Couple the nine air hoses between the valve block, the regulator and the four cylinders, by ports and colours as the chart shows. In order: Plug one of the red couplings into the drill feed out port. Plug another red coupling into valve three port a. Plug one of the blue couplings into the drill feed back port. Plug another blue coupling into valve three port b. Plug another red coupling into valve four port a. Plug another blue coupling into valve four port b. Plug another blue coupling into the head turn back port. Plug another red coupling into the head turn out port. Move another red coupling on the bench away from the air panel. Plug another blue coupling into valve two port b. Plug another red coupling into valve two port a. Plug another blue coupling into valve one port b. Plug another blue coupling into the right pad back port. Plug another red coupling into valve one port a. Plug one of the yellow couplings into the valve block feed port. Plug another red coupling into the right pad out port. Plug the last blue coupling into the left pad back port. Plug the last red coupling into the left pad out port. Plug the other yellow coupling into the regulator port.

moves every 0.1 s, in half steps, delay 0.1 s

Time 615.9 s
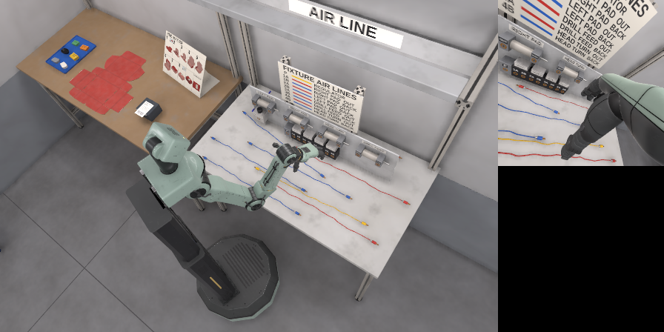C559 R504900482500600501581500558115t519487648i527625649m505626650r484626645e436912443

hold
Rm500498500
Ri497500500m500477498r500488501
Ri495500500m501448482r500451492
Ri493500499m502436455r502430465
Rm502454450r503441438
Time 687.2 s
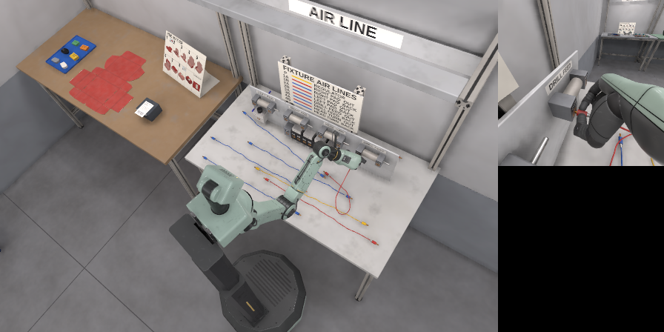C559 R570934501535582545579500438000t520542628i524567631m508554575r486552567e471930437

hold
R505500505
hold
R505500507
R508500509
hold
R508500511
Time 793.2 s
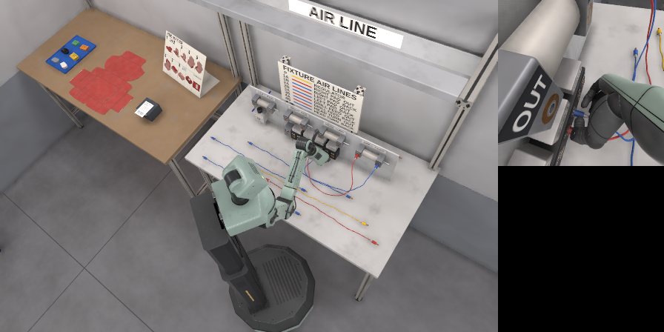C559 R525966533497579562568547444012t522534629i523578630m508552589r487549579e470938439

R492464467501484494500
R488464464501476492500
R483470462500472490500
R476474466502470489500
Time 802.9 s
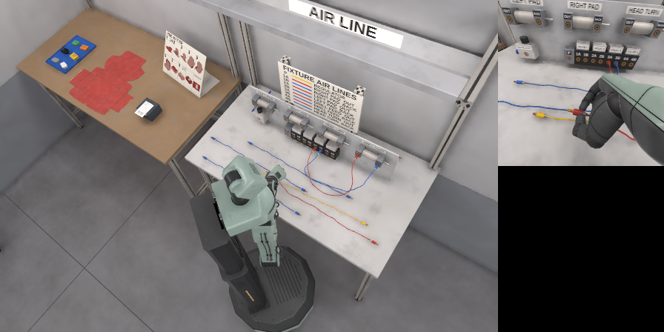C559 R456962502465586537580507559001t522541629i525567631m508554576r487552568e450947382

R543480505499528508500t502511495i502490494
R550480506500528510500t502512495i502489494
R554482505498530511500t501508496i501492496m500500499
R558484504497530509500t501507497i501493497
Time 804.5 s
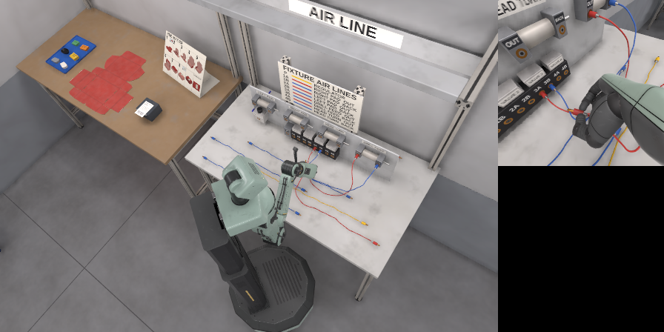C559 R506956509485578561590537475000t522541629i525567631m508554575r487552568e457947411

R549516512497530509500t502510495i502490495
R545516515499530508500t502511494i502489494
R540524520499530508500t501512494
R538534522499530508500
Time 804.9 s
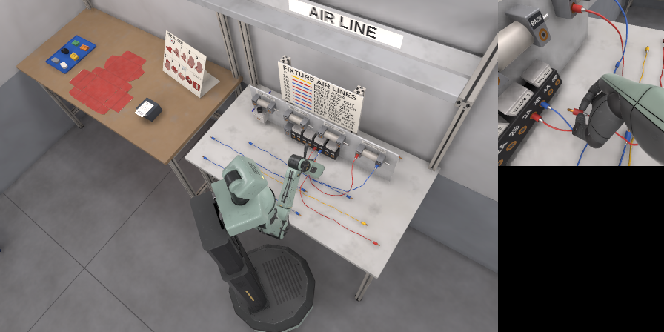C559 R517961512494578563578543455000t522541628i525567631m508554575r487552568e461946419

R536534522499530508500
R535528526499528508500
R532518533499518506500
R526510534
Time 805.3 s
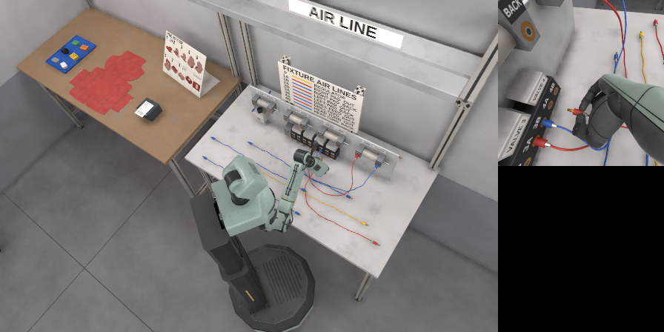C559 R525967518501578563566547441000t522541629i525567631m508554575r487552568e466943427

R519504527
R514500520
R508498509t502510495i502491495
R502500502t501506497i501494497r500500499
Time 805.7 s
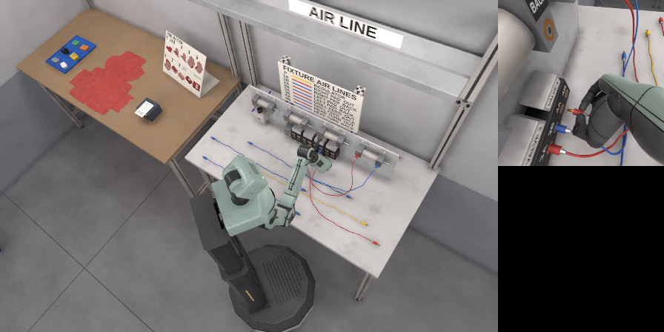C559 R528968523501578563565547441000t522541629i525567631m508554575r487552568e468941431

Rt501505498i500495498
hold
Rt501506497i501494497
R502500502t501507497
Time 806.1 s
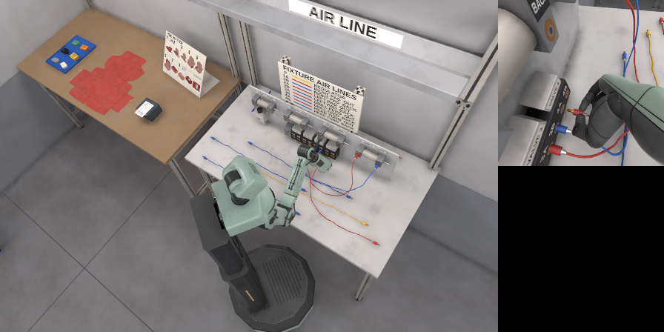C559 R528968523501578563565547441001t522541629i525567631m508554575r487552567e468941431

R505500505500498500500
R505500507
R505500507498498500500
R505500505
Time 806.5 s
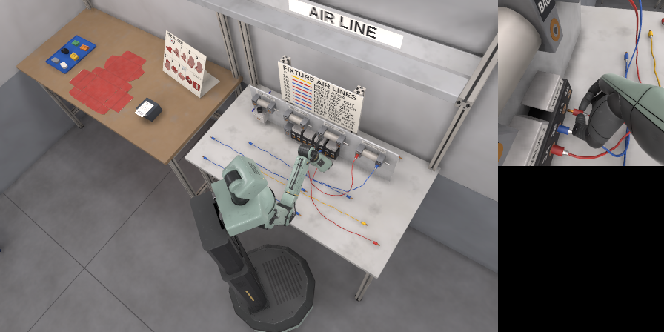C559 R529968524500578562566547441001t522541629i525567631m508554575r487552567e469940433

R505500505
R503500504
hold
R500500502
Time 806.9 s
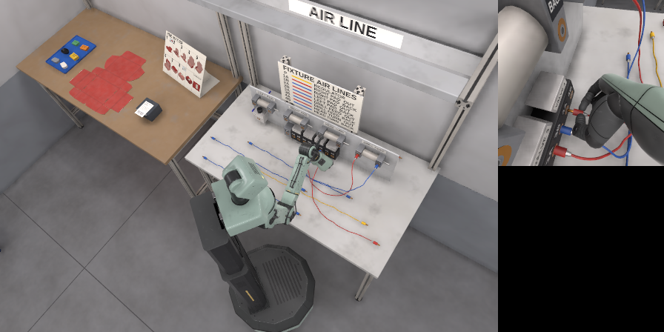C559 R530968525500579562566546441001t522541629i525567631m508554575r487552567e470940433

R503500504
hold
R502500502
hold
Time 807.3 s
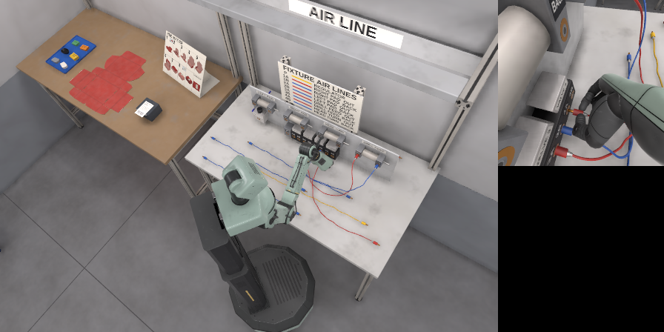C559 R531968526500579562566546441001t522541629i525567631m508554575r487552567e470940434

R500498502
R501498504
hold
R503498504
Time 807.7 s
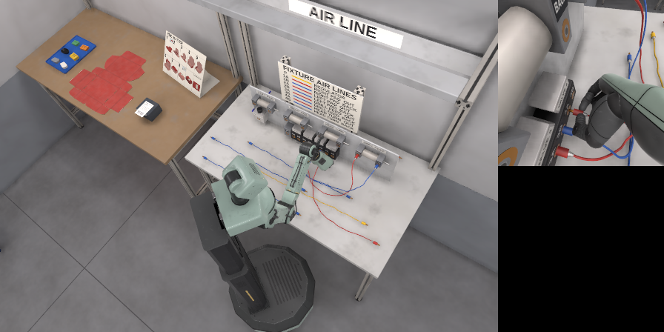C559 R531968526500579562566546441001t522541629i525567631m508554575r487552567e470939434

Rt501508496i501492495
R503500504t501510496i501491495
Rt502511495i502489494
R503500504t502513494i502488493
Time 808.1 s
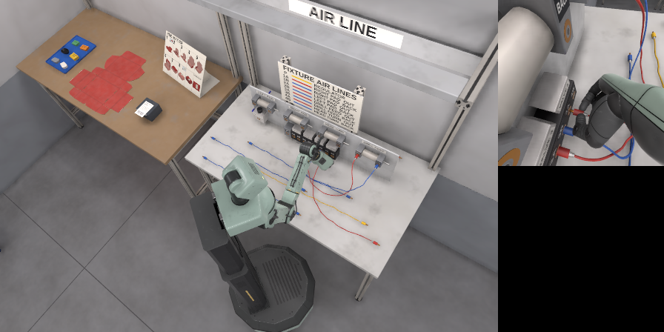C559 R531968526500579562566546441000t522541628i525567631m508554575r487552567e471939435

R500500500t503514493i503487492
Ri503486492
hold
hold
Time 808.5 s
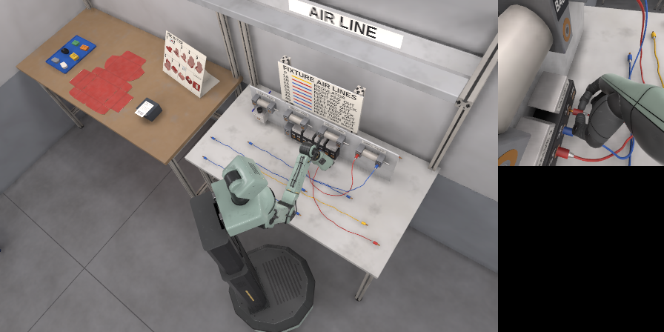C559 R531968526500579562566546441000t522541629i527567631m508554575r487552567e470939435

hold
hold
Rt503518491i502483489m500500501r500500501
R500498502t504523487i503478485
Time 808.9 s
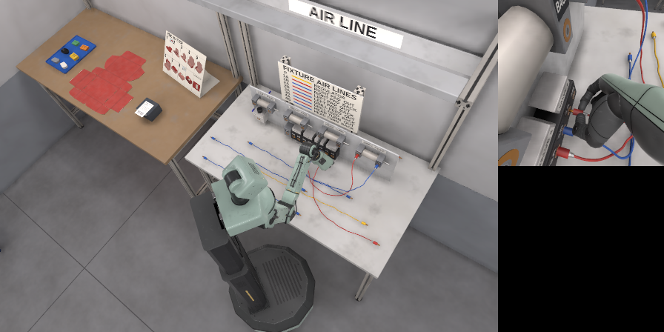C559 R531968526500579562566546441000t522542629i526567631m508554575r487552567e470939435

Rt503521488i503480486
R502500502t503519490i504482488m500500499r500500499
Rt502514493i503485491m500500498r500501499
Rt502513494i502487492m500500499
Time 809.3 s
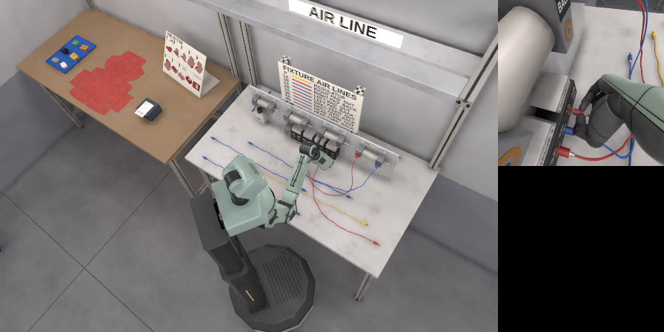C559 R531968527500579562566546441000t522542629i525567631m508554575r487552567e471939435

R503500504t503515493i503485491
R505500503t503518491i504483489r500499500
R505500503t504520489i505480487m500500501
R505500505t504522488i505479486
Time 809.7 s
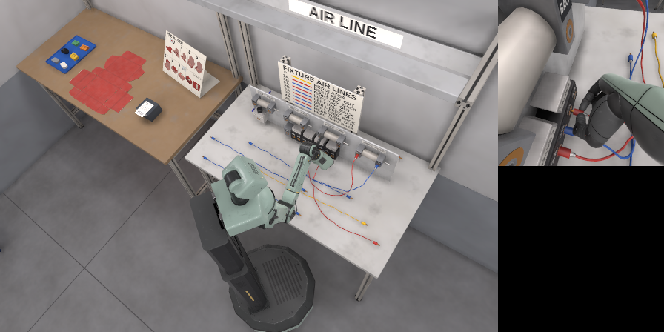C559 R531968527500579562566546441000t522542629i524567631m508554575r487552567e471939435

R505500505t504524486i505477484
R505500507
R507500507r500500501
R508500509
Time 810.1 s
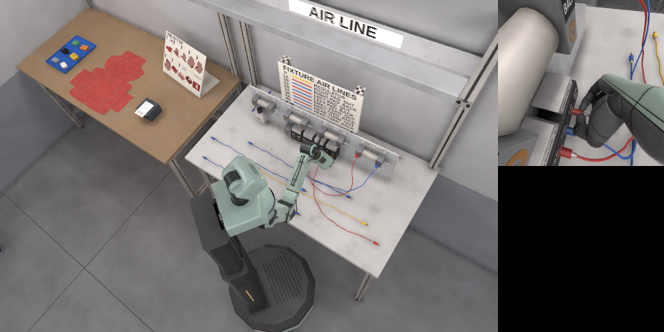C559 R532968528500579562566546441000t521542629i525567631m508554576r487552567e471939436

R508500509
R508500511
R508500511
R508502511
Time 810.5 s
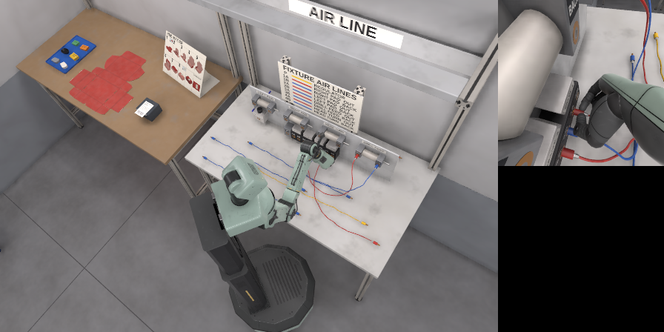C559 R532968528500579562566546441000t521542628i525567631m508554576r487552568e472938437

R508502511
R508500511
R510500512
R511502514
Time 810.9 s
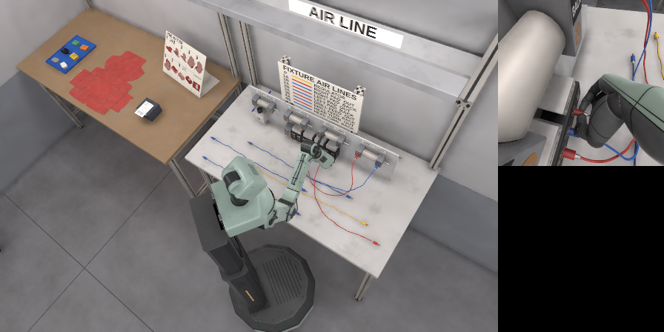C559 R533968529500579562566546441000t520542628i525567631m508554576r487552568e472938437

R511502516
R513502518
R516502520
R516502520
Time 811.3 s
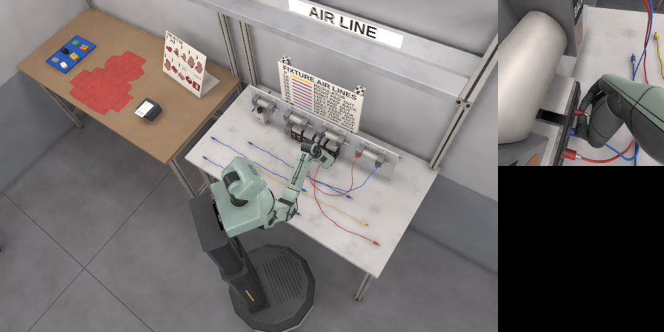C559 R533968529500579562566546441000t519542628i525568631m508554576r487552568e472938438

R516502520
R516502520
hold
hold
R508502511
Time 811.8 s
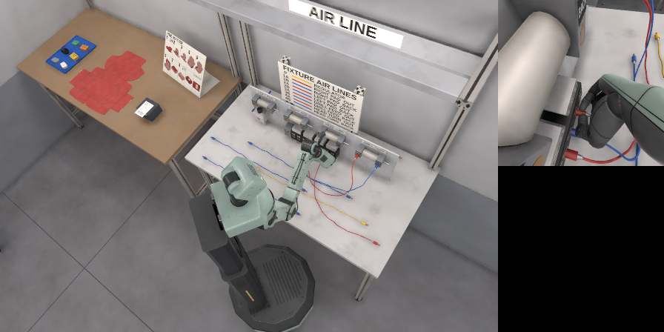C559 R533968530500579562566546441000t517543628i525568632m508554576r487552568e473937438

R503502506
R500502500
R497502494
R497502494
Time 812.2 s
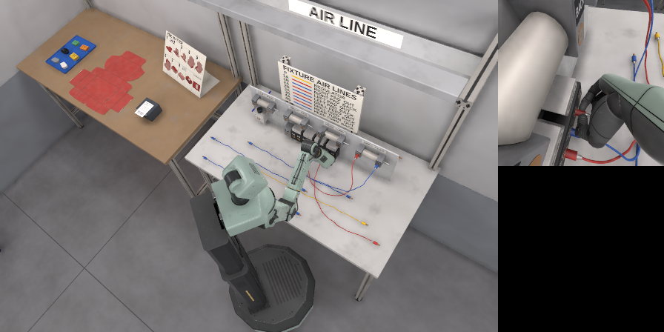C559 R533968529500578562566546441000t519542628i525567632m508554576r487552568e472938437

Rt506522487i504478484
Rt506523487
Rt506524486i505477483
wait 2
Rt503513494i502487493
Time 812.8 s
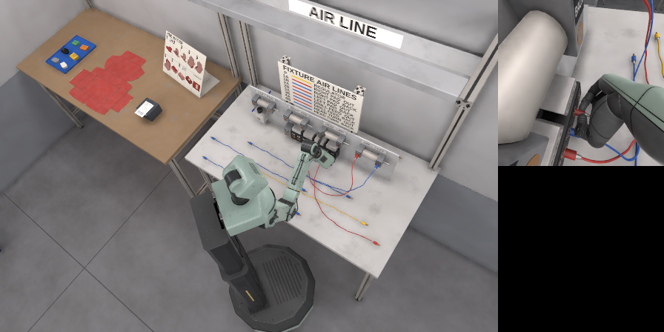C559 R533968529500579562566546441000t519542628i524567632m508554576r487552568e472938437

R500500498t501500500i501500500
Rt500499500
Ri501501500
Rt500499500
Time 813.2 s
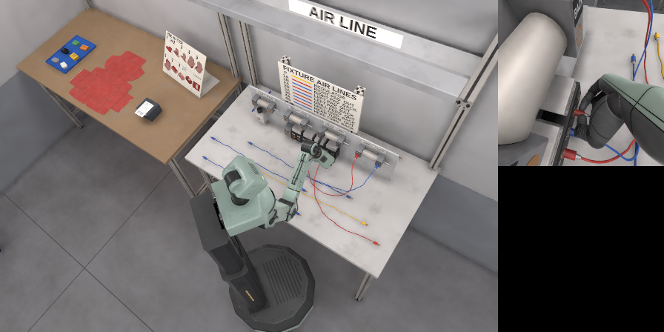C559 R533968529500579562566546441002t519541628i525569632m508554576r487552568e472938437

R498502500i500501500
Rt501495500i499505499m500500501r500500501
Rt502491500i498511498m500499506r500498505
Rt503491501i498510498m500499507r500497508
Rt502497500i499505499m500500507r500497508
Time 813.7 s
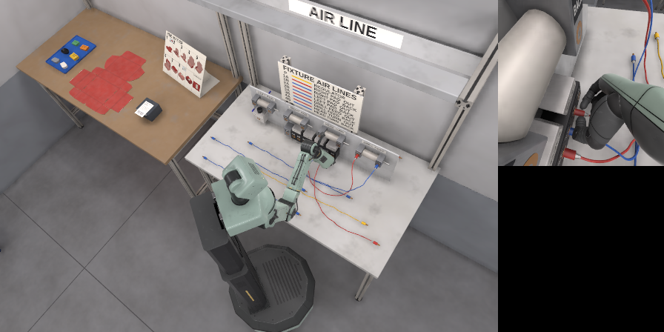C559 R533968529500579562566546441014t521533629i524578630m508553581r487549572e472938437

R502498498t501501500m500500507r500499506
R503490491t500503500i500499501m500499506r500500504
R501478482
R497466470500494498500i500499500m500499502
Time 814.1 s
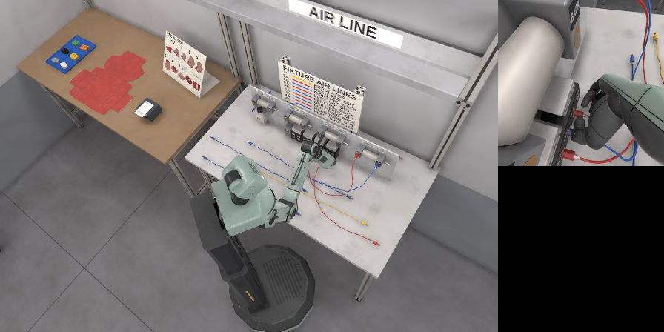C559 R533965527500579562566546441012t522534629i523579631m508552588r487548579e472939436

R489460459501488496500m500500501r500500501
R478456453501480494500
R464456457501474492500
R446460479501472492500t501500500
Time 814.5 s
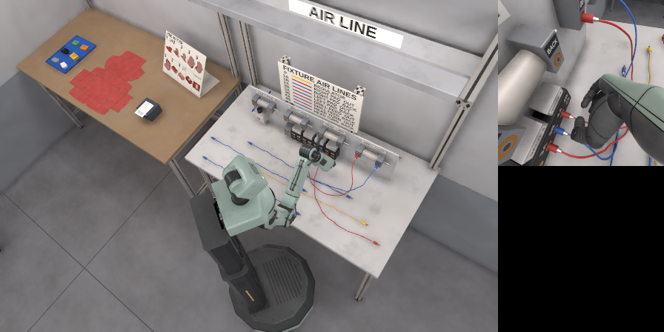C559 R528956517495578562576543452012t522535629i523578630m508552589r487548580e468942429

R429464500501472492500
R421468516501476492500
R421474524499478494500
R422480530499478494500
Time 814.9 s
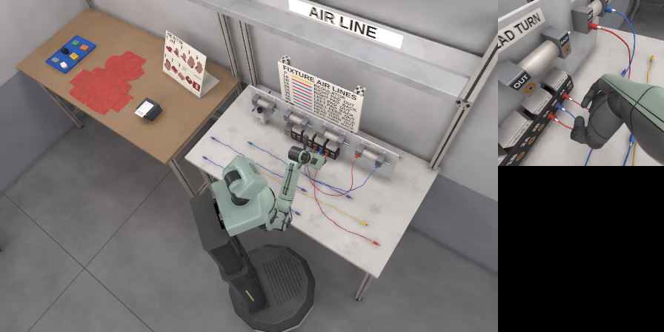C559 R511949520489579560586538467011t523535629i523578630m508552589r487548580e463943427

R425482533501480494500
R423484536501480496500
R423484536501480496500
R421488534501480494500
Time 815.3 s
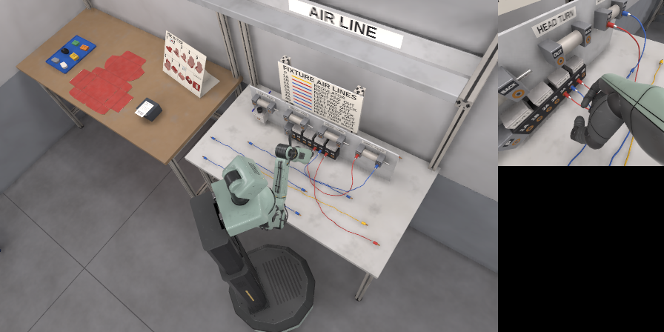C559 R494945527484579558592533480011t523535629i523578630m508552589r487548580e458943429

R421492534501480494500
R422494532501478494500
R422496532501476494500
R422500530501476494500
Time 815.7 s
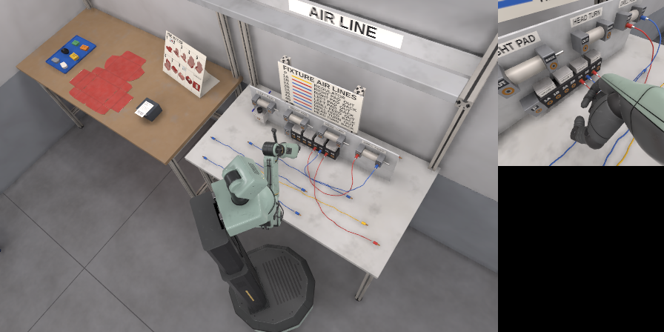C559 R476944535479581555596528496011t523535629i523578630m508552589r487548580e453942432

R422502530501476494500
R420502530501476494500
R420504530501476494500
R422504532501476494500
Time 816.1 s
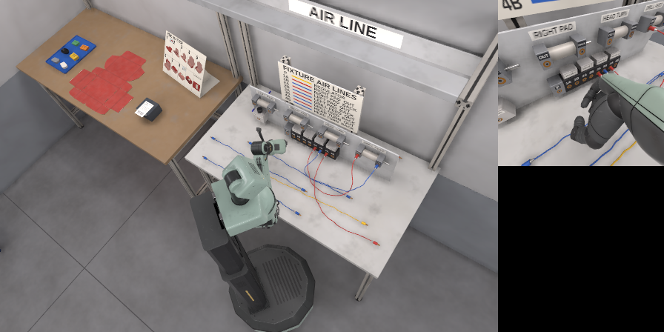C559 R458945541474582551597522514011t523535629i523578630m508552589r487548580e449942434

R422504532501476494500
R423504534501478494500
R423508534501478494500
R423508534501476494500
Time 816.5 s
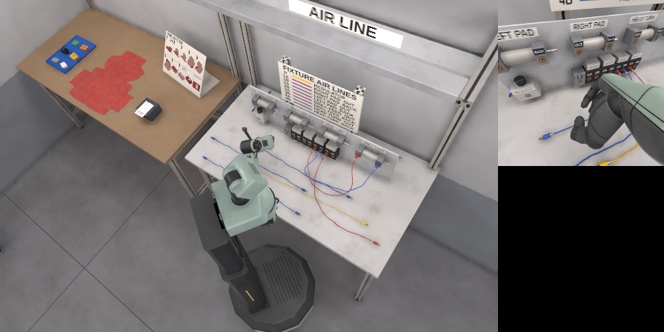C559 R440946549470584546594517530011t523535629i523578630m508552589r487548580e444940438

R423510534501476494500
R423510534503478493500
R423510534503478493500
R423512534501476494500
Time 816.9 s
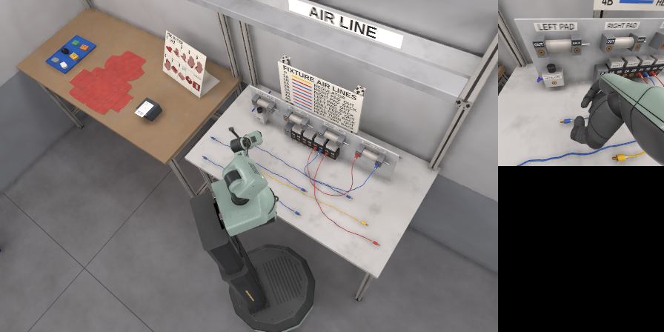C559 R423949556467585541588511547011t523535629i523578630m508552589r487548580e438937442

R423512534501476494500
R423514534501476492500
R423516536501476492500
R423516536501476494500
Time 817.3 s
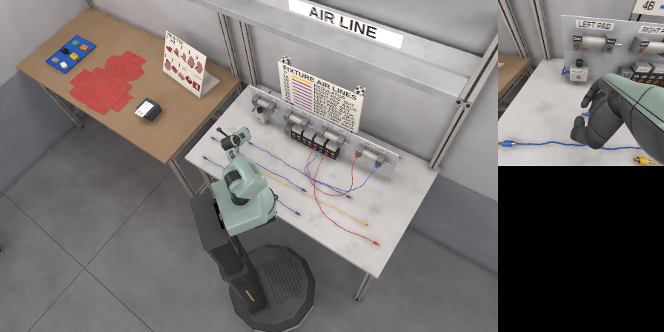C559 R405952564466587535578506562011t523535629i523578630m508552589r487548580e432933448

R425516535503476493500
R427518537503476493500
R427522537501476494500
R427528537501482496500
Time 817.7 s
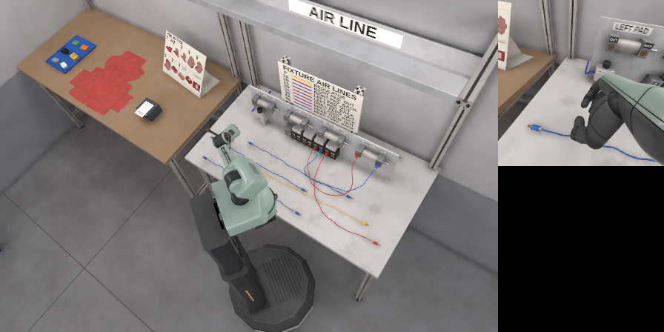C559 R388957572465589528565501576011t523535629i523578630m508552589r487548580e426927454

R429534537502490498500
R436544531
R444550528502498500500
R455552524
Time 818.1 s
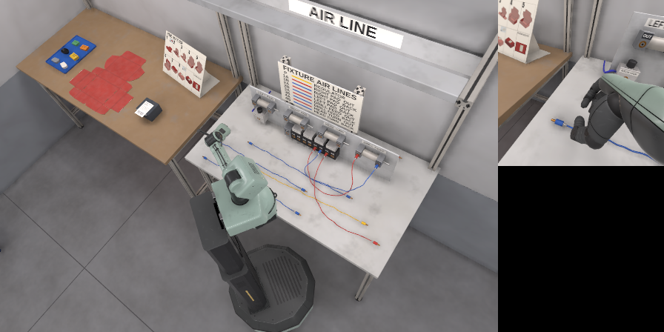C559 R373966579466590527561500579011t523535629i523578630m508552589r487548580e418919461

R463546521
R472536515
R481524509
R493514505
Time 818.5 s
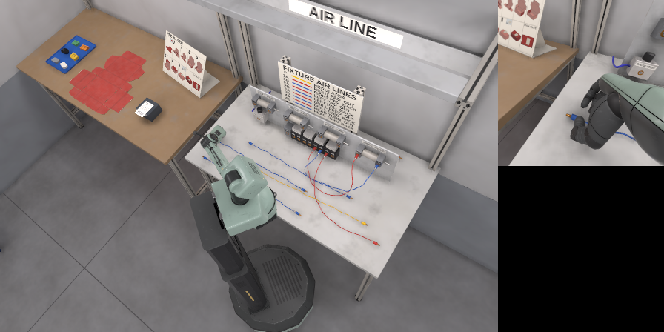C559 R367975583465590527561500579011t523535629i523578630m508552589r487548580e413910467

hold
hold
hold
R500502500
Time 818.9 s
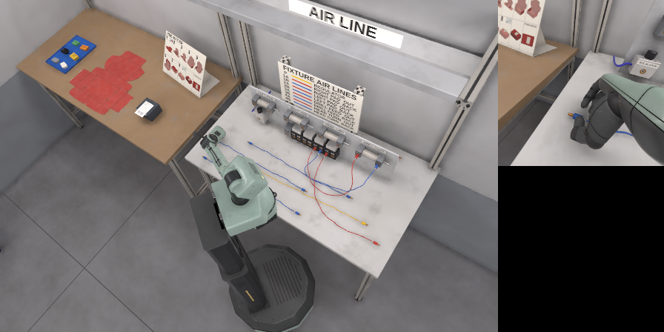C559 R367975583465590527561500579011t523535629i523578630m508552589r487548580e412910467

R500506500
R500508500
R500510498
R500512498
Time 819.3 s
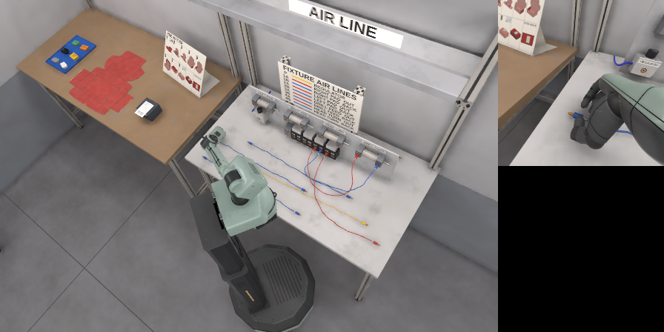C559 R366977583465590527561500579011t523535629i523578630m508552589r487548580e412909468

R500512498
R502510498
R502508498
hold
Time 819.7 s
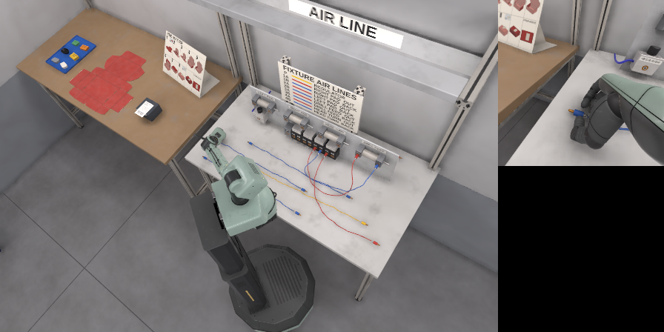C559 R366979583465590527561500579011t523535629i523578630m508552589r487548580e412909468

hold
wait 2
R500502500
R500504500
R500504500
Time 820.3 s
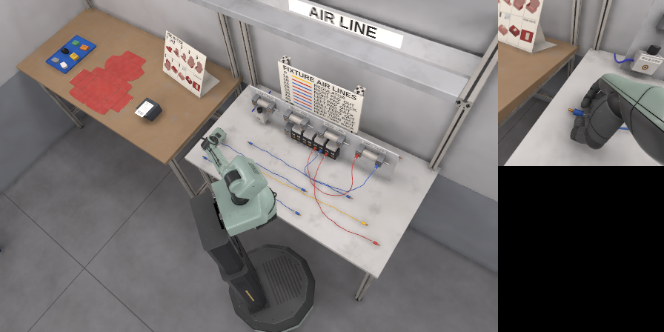C559 R366980583465590527561500579011t523535629i523578630m508552589r487548580e412908468

hold
R500502500
hold
R500504500
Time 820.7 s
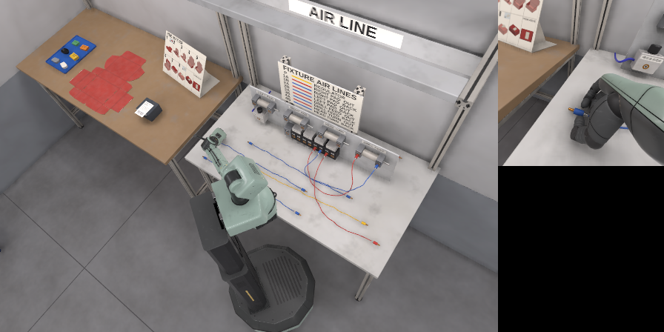C559 R366980583465590527561500579011t523535629i523578630m508552589r487548580e412908468

hold
Rt499499500
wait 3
Rt499503500i500497500
Rt500504500i501495500
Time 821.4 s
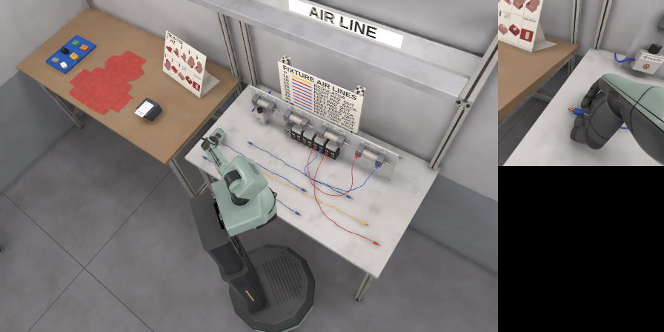C559 R366980583465590527561500579011t523535628i523578630m508552589r487548580e411908469

R502504498
Ri501495500
Rt499502501i500495500
Ri500495500
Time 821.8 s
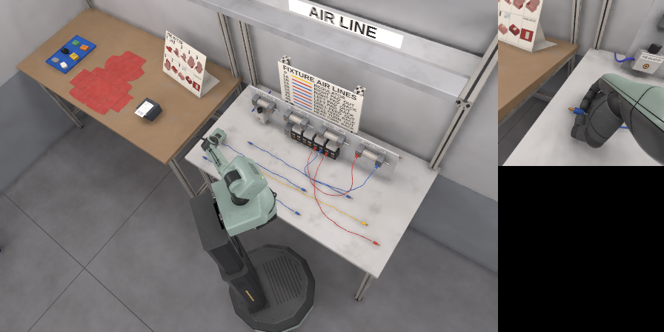C559 R366981583465590527561500579004t523539628i524571630m508552589r487548580e412908468

Rt499502500i500495500
Rt499500500i500500501
Ri500499499r500500499
Rt500502499i501498498m500500496r500500496
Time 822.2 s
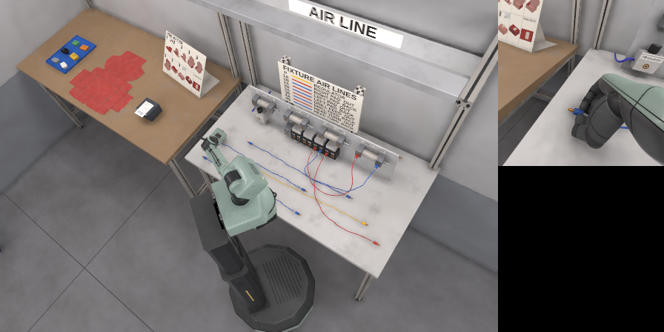C559 R366980583465590527561500579002t523539628i524569631m508552589r487548580e412908468

hold
Rt500504499i501496499m500500496r500500496
Rm500500496r500500497
Rm500500496r500500497
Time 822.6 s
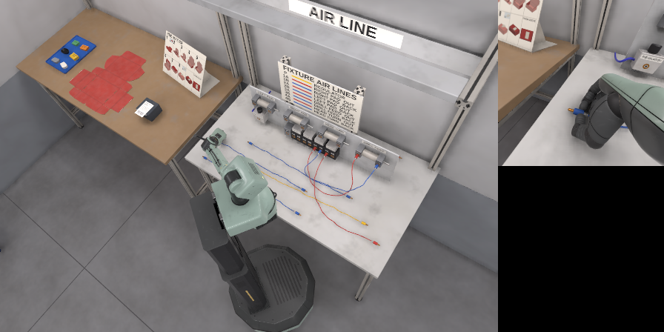C559 R366981583465590527561500579001t523540628i525568630m508553584r487548575e412908468

Rm500500496r500500497
Rm500500496r500501497
hold
R500500500t500506498i500494497m500501499r500501498
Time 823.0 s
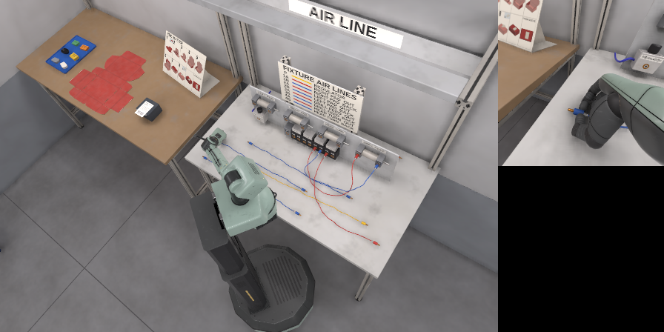C559 R366981583465590527561500579001t523540628i525568631m508553579r487549571e412908468

R500496500t501510496i502490495m500501499r500501499
R500490500i502491495m500501498r500501498
R500486500t501506498i501495497r500501498
R500486500t501504499i500496498m500500498r500501498
